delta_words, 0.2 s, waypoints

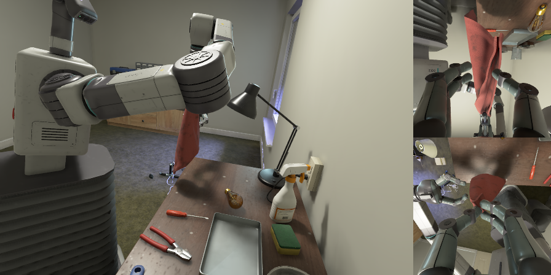R -38 144 845, -6 98 20, -16 19 -97, 0, tips 0 -8 145, 12 4 146, -12 4 146. L -35 298 955, -19 38 -91, 98 0 -20, 35, tips 0 27 145, 12 -26 147, -12 -26 147. Camera 1297, 3 35 94, 100 -9 0

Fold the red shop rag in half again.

R right 0t500528482i500478488m500479488 L left 4 down 6 near 17 tipaway 0 close 1t500500500i500500500m500501500
